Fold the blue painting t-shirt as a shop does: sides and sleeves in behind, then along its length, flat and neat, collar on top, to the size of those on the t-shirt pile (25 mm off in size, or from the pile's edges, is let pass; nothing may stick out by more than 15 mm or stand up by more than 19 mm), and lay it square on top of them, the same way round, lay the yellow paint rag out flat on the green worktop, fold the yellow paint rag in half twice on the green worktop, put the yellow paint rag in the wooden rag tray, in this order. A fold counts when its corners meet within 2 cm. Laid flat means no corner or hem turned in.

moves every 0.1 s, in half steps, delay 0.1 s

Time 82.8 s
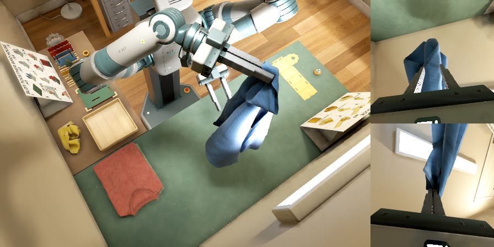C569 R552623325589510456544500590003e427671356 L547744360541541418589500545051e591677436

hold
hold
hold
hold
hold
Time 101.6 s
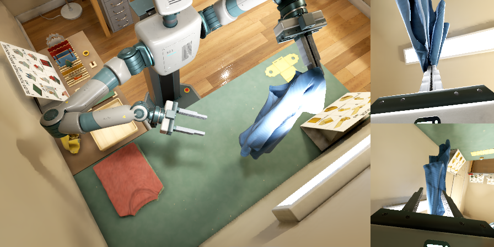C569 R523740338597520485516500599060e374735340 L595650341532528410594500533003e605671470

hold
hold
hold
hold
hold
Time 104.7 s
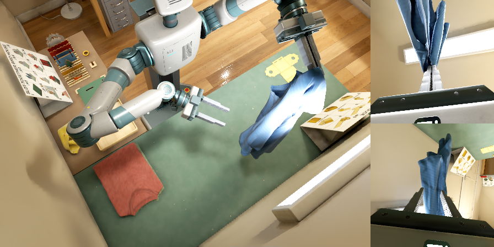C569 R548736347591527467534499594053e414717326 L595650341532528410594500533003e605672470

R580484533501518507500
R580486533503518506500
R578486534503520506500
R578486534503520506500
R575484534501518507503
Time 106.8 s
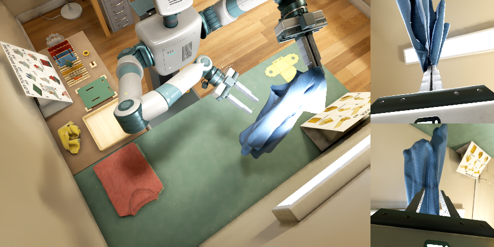C569 R573732356580534451552501586050e455700333 L595650341532528410594500533003e605672470

hold
R497498503
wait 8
R503500500499510499500
R509502497499520499503
R513502499500528500500
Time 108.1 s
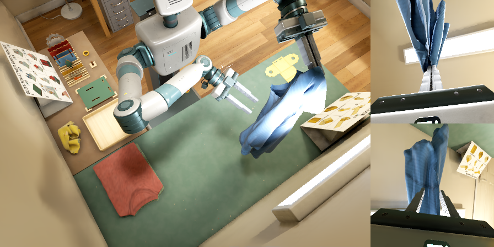C569 R573732356579534449554501584050e458699334 L595650341532528410594500533003e605672470

R516502499500530500494
R514502500500532500500
R513504499500532500500
R511502498500532500500
R510502496500530500500
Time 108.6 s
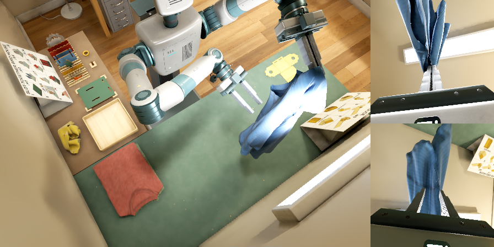C569 R577733355566534433571500570047e474694343 L595650342532528410594500534003e605672470

R512504489
R516508482500510500500
R516510474
R517512471
R517510471
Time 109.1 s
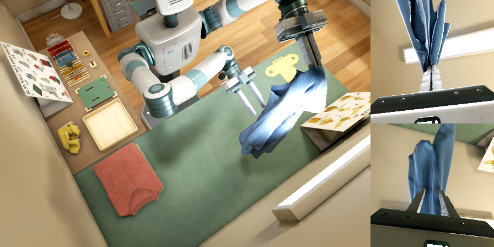C569 R580735351558535426579500562047e480695345 L595650342532528410594500533003e605672470

R518510475
R512506483
R504502493
hold
R496496501499500499490
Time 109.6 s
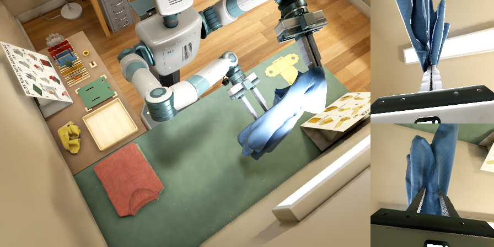C569 R584737347558535426579500562047e481698344 L595650342532528410594500533003e605672470

R496496501499500499490
R496498501500500500496
hold
R497498500500500500488
hold
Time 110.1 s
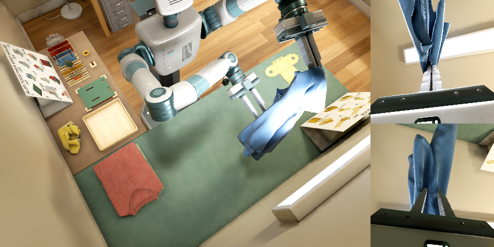C569 R583737347558534426579501562023e481698344 L595650342532528410594500533003e605672470

R497498500500500500490
hold
R497498503500500500497
hold
R497498503500500500495
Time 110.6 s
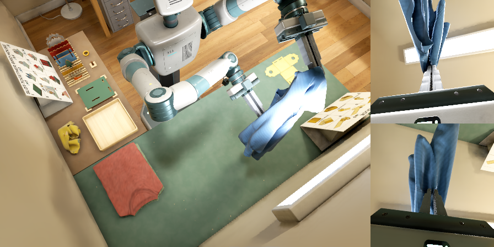C569 R584737347558534426579501562010e481698344 L595650342532528410594500533003e605672470

R496498501500500500495
hold
hold
hold
hold
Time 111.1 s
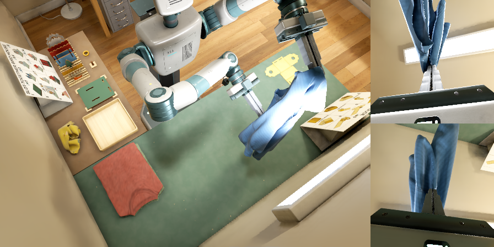C569 R583737347558534426579501562003e481698344 L595650342532528410594500533003e605672470

hold
hold
hold
hold
hold
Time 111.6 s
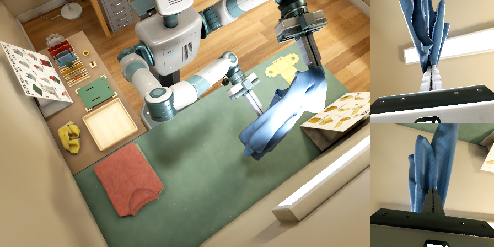C569 R583737347558534426579501562003e481698343 L595650342532528410594500533003e605672470

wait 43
R481486491497498503500 L507504513503502497500e508502509
R464476479496496507500 L519510523506502492500
R449468468493494510500 L530514532507502490500
R445468467492492512500 L533516532508504488500
R443470465492492512500 L534516531509504489500
R445470467492492512500e423484485 L537516531510502488500
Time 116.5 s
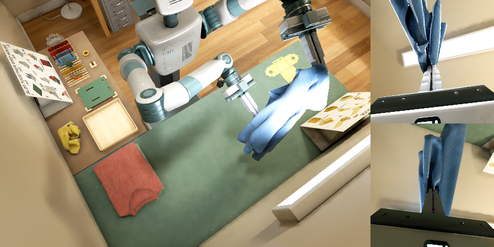C569 R576732342558535427576508564003e468694340 L601653346532530410595493532003e609674476

R445470467492492512500 L536516532510502488500
R446468468492492512500 L534516534509502486500
R446466468492494512500 L533516535508504488500
R449464468491494511500 L533516532509502489500
R452458469491492511500 L531518531509502489500
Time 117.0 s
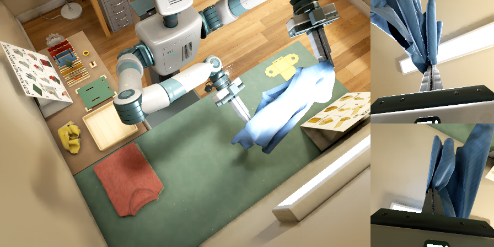C569 R564726334559536428571519568003e452691338 L609657353533533412594482529003e614678482

R454452469492492512500 L530520529509502489500
R460442469492492512500 L525520526509504489500e513512523
R467430471492494512500 L522518526510502488500
R474420475492494512500 L519518523509502486500
R478412477491492511500 L516518523509502486500
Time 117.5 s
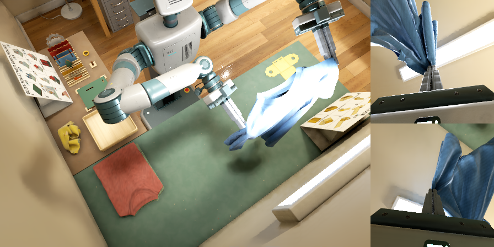C569 R556714328560538429565529570003e438688339 L616662359535536413592472525003e617680487

R481408477491492511500 L516522520509504489500
R481406477491492511500e470476520 L518522519509504489500
R482404478491492511500 L516524518509502489500
R484402480491492511500 L516522518509502489500
R482402481491492511500 L515520519508502488500
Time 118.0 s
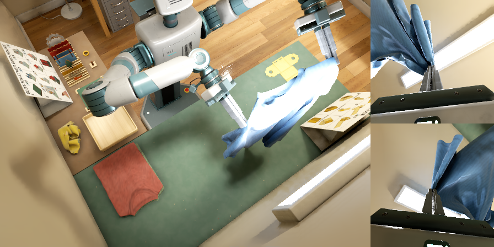C569 R553695322561539431558539572002e432683344 L620667362536538415590462521003e619683490

R482402481491494511500 L512520519509502486500
R481402480491494511500 L512522519509502486500
R482410478493494510500 L511520520509502489500
R486436485496494507500 L508514514
R492466494 L501506507504502496500
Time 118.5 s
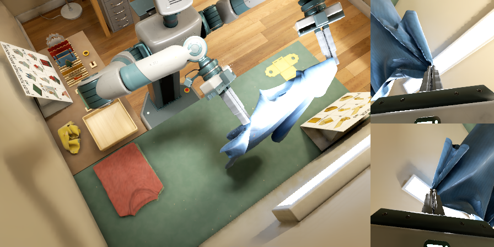C569 R550675318561540432550547572002e431679347 L623672366539540417586453517003e621685493

R496488498497500500500
Re501496504
hold
hold
R496498504500500500500
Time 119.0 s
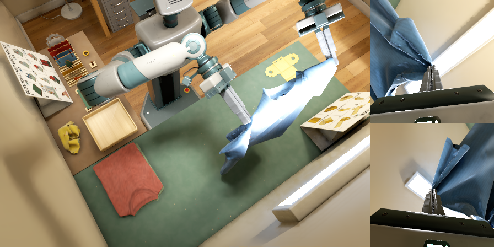C569 R549673317561540431549549572002e431678348 L624673366538541417586452516003e621685493

hold
R496498501 L497498503
hold
hold
R496496501 L494498500
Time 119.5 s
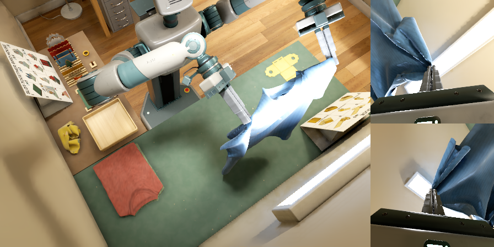C569 R549673317561540431549549572002e431678348 L624673366538541417586452516003e621685493

hold
hold
hold
hold
hold
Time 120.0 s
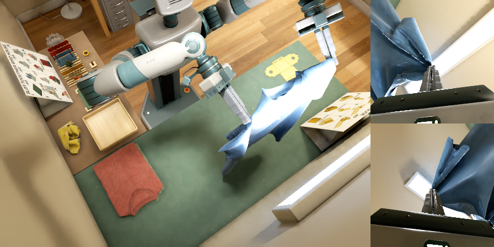C569 R549673317561540431549549572002e431678348 L623673366538541417586451516003e621685493

hold
hold
hold
hold
hold
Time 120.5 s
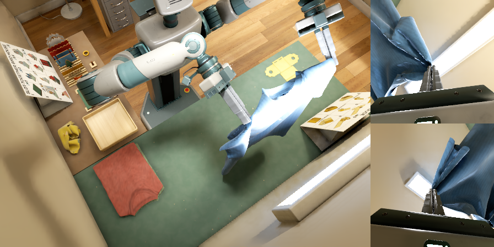C569 R549672317561540431549549572002e431678348 L623673366538541417586452516003e621685493

hold
hold
hold
hold
hold
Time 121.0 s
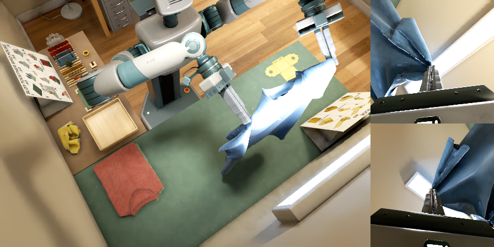C569 R549672317561540431549549572002e431678348 L623673366538541417586452516003e621685493

hold
hold
hold
hold
hold
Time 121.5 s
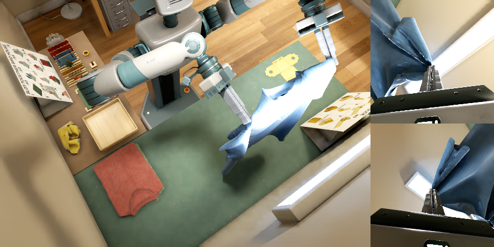C569 R549672317561540431549549572002e431678348 L623673366538541417586452516003e621685493

hold
hold
hold
hold
hold
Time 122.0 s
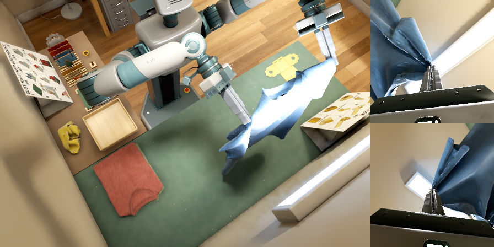C569 R549672317561540431549549572002e431678348 L623673366538541417586452516003e621685493

hold
hold
hold
hold
hold
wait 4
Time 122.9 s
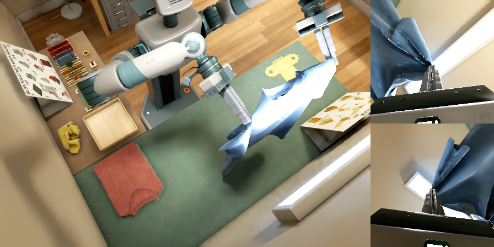C569 R549672317561540431549549572002e431678348 L623673366538541417586452516003e621685493

hold
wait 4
R498498507500498500500 L499498501
R501500513 L503500503500502497500
R505500523503498500500 L507500504502502496500
R507500531503496500500 L513498505503504494500
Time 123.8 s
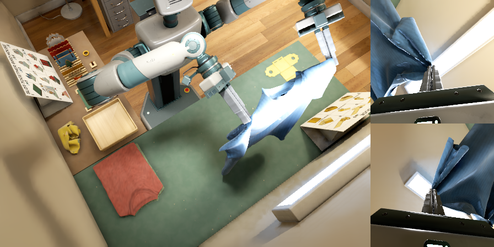C569 R549673318561540432549549573002e431677349 L624673366538541417586451515003e622686493

R513498543506494500500 L521498505504506493500
R515498554506494500500 L528498504506508489500
R520500569508492500500 L535500503509508486500
R524504582510490499500 L541500503510510485500
R526506593511488500500e525482518 L547500503512510483500
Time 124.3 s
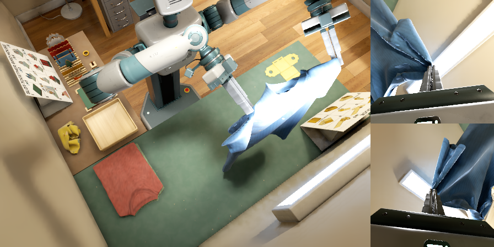C569 R553673328564543437545545577002e434675351 L630673366537542417583444509003e623688493

R530506603513488499500 L554500505512512481500
R533504612513486499500 L558500503513514479500
R537504616513486499500 L558502503515514478500e507510493
R537502616514486500500 L559502502515514478500
R535502617514486500500 L559502502515514478500
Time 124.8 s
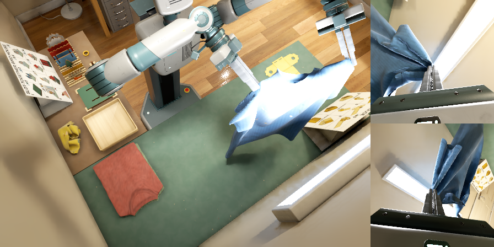C569 R561675351570548447538538584002e442670356 L642674367536546418574433495003e625690492

R533500617516486499500e541480530 L559502505515514478500
R531500619516486499500 L559502505515514478500
R534502616516484499500 L554502505514514476500
R537504613516486499500 L549502503514514476500
R543506608520490498500e556488530 L540504501516516477500
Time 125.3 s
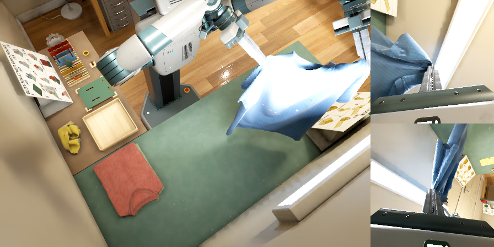C569 R569675376574554460529528592002e451666362 L656675367534549420560423479003e627693489

R549506605528496498500 L531506501519518477500
R556508604537502496500 L520506501522520477500
R560512600543504496500e574496535 L510508502522522477500
R563514600544506494500 L506510500524522475500
R562512598544508494500 L501510499524522475500
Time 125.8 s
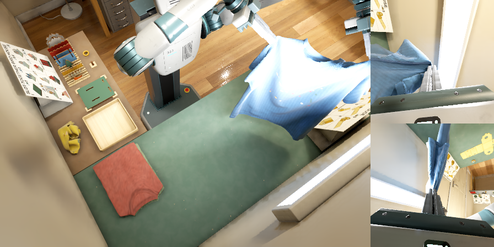C569 R582678398576560474529505596002e465664371 L662677368532555423542419460003e626692485

R563510600544508494500 L500508497524520475500
R563510597544508494500e574508538 L499508499524520475500
R565508596544506494500 L500508500522522477500
R565508593543506496500 L500510500522522477500
R559508587540506496500e564514536 L501508501521520478500
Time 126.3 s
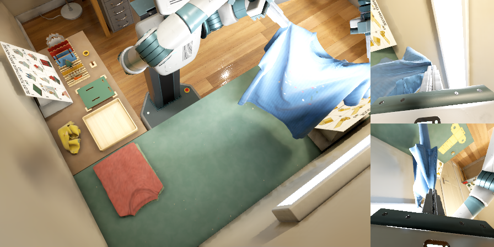C569 R597680419577564490534473590002e481665379 L663680367530562428519422441003e624691479

R555508580537506496500 L500508500520518481500
R548506572533506494500 L500506500519516482500
R542504565530506497500 L497504500516514485500
R535504558526504495500 L499504501513512485500
R529502549521504497500e533512521 L499504501510510488500
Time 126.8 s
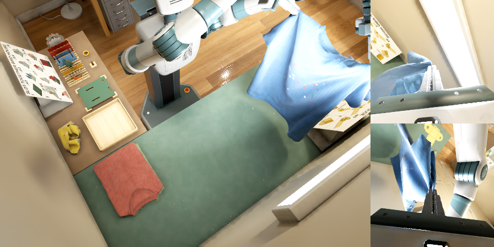C569 R609682435578563503538450578002e492668387 L664682367530568433501430429003e622689475

R524502540519502496500 L501502501509508489500
R517502533514502498500 L500500500507506493500
R511500523511502498500 L497498500506504495500
R505498514 L494498500504504496500
R501498510
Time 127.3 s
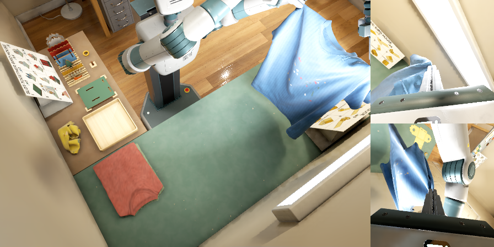C569 R614683442579561508538441571002e496669389 L665683367530570436493434425003e621688473

hold
hold
hold
hold
hold
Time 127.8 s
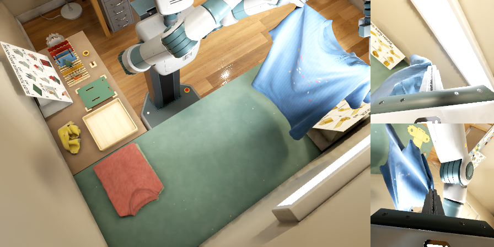C569 R615683443579561509538440571002e496669390 L665683367530570436491435425003e621688473

hold
R494498500
L494496500
hold
hold
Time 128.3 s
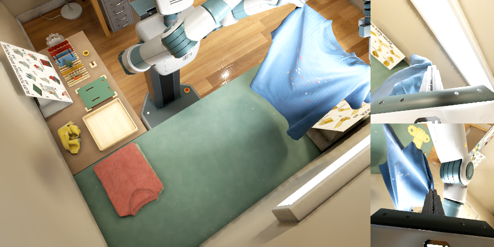C569 R615683443579561509538440571002e496669390 L665683367530570436492435425003e621688472

hold
hold
hold
hold
hold
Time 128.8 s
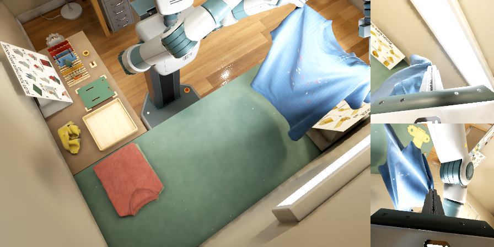C569 R615683443579561509538440571002e496669390 L665683367530570436491435425003e621688472

hold
hold
hold
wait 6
R492500500 L493500498
R490504498501500501500 L489504497500502500500
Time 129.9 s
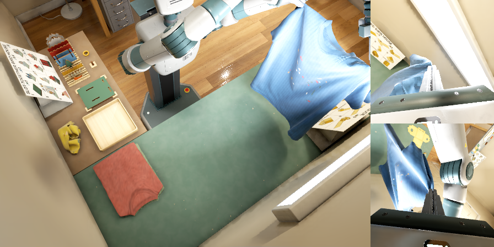C569 R615683443579561509538440571002e496669390 L665683367530570436492435425003e621688472

R485514495 L485514492
R479524492501502504500 L479522489501504499500
R471534489501502504500e487500480 L475534485503506497500
R464540485501504507500 L468542480503510497500e514516506
R454550480503504509500 L461552476503512497500
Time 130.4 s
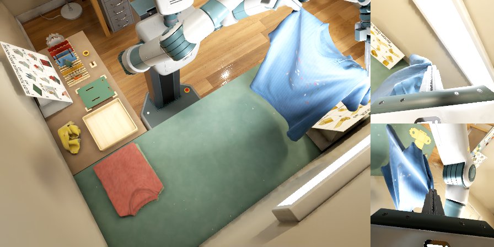C569 R611688441578563509540441570002e493669386 L662688364529571436489436424003e623691474

R448562477502504511500 L451558471503514497500
R443572471504504513500 L446570466504514496500
R436578467502504514500e472512449 L440576463504516496500
R431582461504506516500 L436580458506516497500
R426582459504506516500 L435582457506518497500
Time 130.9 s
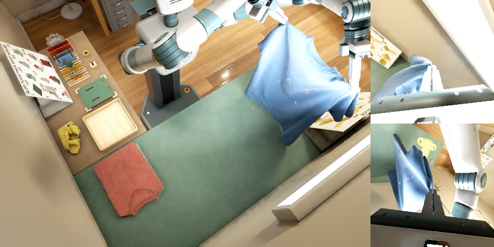C569 R601703435572569507547443567002e486670375 L652702357525572435480438424003e627696474

R426582459504506516500e465514445 L432578457504518496500
R427580456504506516500 L432580457506518495500
R429580456504506516500 L431578455506518495500
R429578456504506516500e466522449 L428578455507518496500e501520466
R429578454504506516500 L427576454506518497500
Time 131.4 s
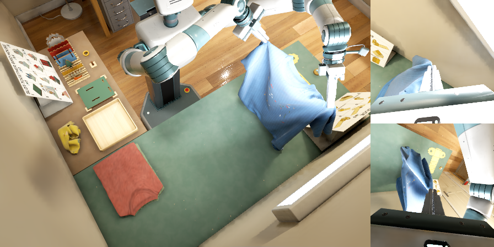C569 R586721426565576507556446563002e478674364 L638720347519574436468443425003e629701469

R428576452502504517500 L425574455506518497500
R427574454502504517500e465526451 L425574455504518496500
R427576454504506516500 L427576456504518496500
R428578455502506514500 L427576456504518496500
R429580456502506514500 L427576456504518496500e492518447
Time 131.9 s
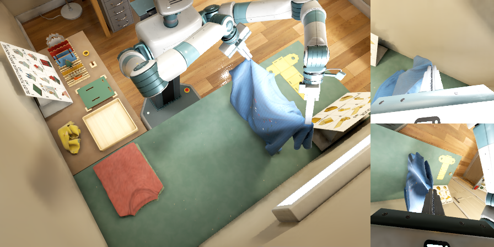C569 R571738416557582506564451559002e469679354 L623737337513576437457447427003e629705461

R429580456504506516500 L427576456506518495500
R429578456504506516500e466532458 L429578456506518495500
R428576455504506516500 L428576458506518495500
R427576456504506516500 L428576458504518496500
R428576458504506516500 L427576456504516496500
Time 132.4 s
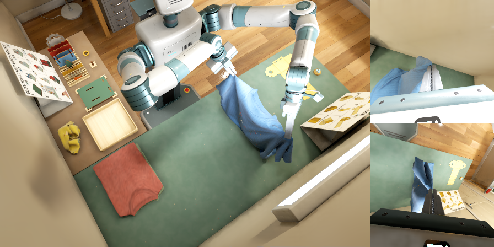C569 R556755406548588506572457555002e461686344 L608754328508579439445452432003e626709449

R429576459502506514500e465538462 L429576454504516496500
R429574459501504516500 L431576455504516496500
R426574459501504516500 L429574456503514497500
R425574458500502514500 L429576456501512499500
R427576454498500513500e455546463 L431578455e470534432
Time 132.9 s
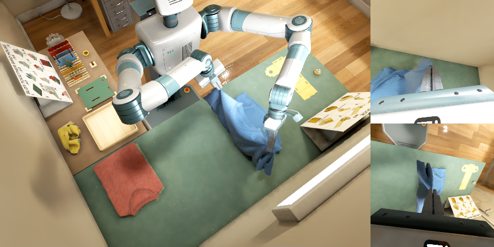C569 R541772397538592506578464552002e453694336 L593771318503581441437456437003e622716436

R427578454498500513500 L431578455500506500500
R425580455498500513500 L429580456500506500500
R427582456497500511500 L431578458499506499500
R429580456497498511500 L429576459497506500500
R431578458497498511500e456552473 L429576459497506500500
